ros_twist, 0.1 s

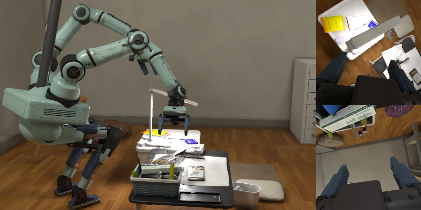R 144 -642 498, -62 -61 -49, 70 -72 0, 94. L 443 -87 655, 40 -11 -91, -2 -99 11, 94. Camera -751 -1735 914, 59 78 -21, 80 -60 -1

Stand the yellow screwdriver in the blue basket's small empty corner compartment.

right_twist: {linear: {x: 0.006, y: 0.011, z: 0.001}, angular: {x: 0.00, y: 0.00, z: 0.00}}
right_gripper: {position: 0.094}
left_twist: {linear: {x: 0.000, y: 0.000, z: 0.000}, angular: {x: 0.00, y: 0.00, z: 0.00}}
left_gripper: {position: 0.094}
